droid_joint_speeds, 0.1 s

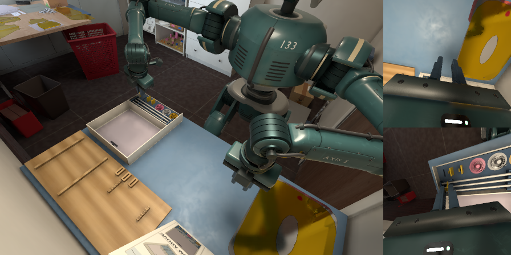R joints 109 74 -119 122 -93 98 -131, 326 -375 881, -19 -26 -95, 1 96 -27, 8. L joints 93 37 -90 98 97 -95 62, 454 146 929, -9 1 -100, -1 100 1, 22. Torso joints 336. Base. Camera 728 145 1371, -57 -36 -74, -60 80 8

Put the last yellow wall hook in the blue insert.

[-0.12, 0.34, -0.11, 0.21, -0.28, 0.01, -0.14, 1.00, 0.00, 0.00, 0.00, 0.01, 0.00, 0.00, 0.01, 0.80, 0.000, 0.000, 0.000, 0.00]
